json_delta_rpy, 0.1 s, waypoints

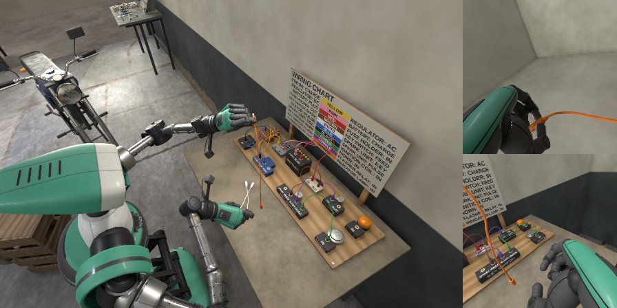R 488 -129 205, 59 34 -73, 50 -86 0, 11, tips 17 28 106, 18 65 108, 6 43 74, -10 40 66, -21 39 60. L 596 -50 519, 91 -42 0, 27 58 -76, 0, tips 19 -37 105, 19 -57 107, 6 -45 63, -10 -43 56, -22 -42 51. Base. Camera 299 -555 984, 25 65 -72, 89 -44 -8

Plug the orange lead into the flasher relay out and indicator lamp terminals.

{"right": {"position": {"x": -0.2, "y": 0.0, "z": 0.1}, "rotation": {"roll": -0.3, "pitch": 0.2, "yaw": 0.2}, "thumb": {"thumb_x": -0.4, "thumb_y": -0.4, "thumb_z": 0.2}, "index": {"index_x": -0.4, "index_y": 0.9, "index_z": -0.2}, "middle": {"middle_x": -0.7, "middle_y": 0.0, "middle_z": 0.2}, "ring": {"ring_x": 0.2, "ring_y": 0.1, "ring_z": 0.1}, "little": {"little_x": 0.2, "little_y": 0.5, "little_z": 0.0}}, "left": {"position": {"x": 0.2, "y": 0.4, "z": 83.3}, "rotation": {"roll": -0.1, "pitch": 0.1, "yaw": 0.0}, "thumb": {"thumb_x": 1.4, "thumb_y": -15.1, "thumb_z": -7.7}, "index": {"index_x": 3.9, "index_y": 16.9, "index_z": -12.0}, "middle": {"middle_x": 0.0, "middle_y": 0.0, "middle_z": -0.1}, "ring": {"ring_x": -0.3, "ring_y": 0.6, "ring_z": 0.1}, "little": {"little_x": 0.6, "little_y": 0.4, "little_z": 0.4}}, "base": {"forward": -0.6, "left": -0.5, "turn_left": 0.0}}
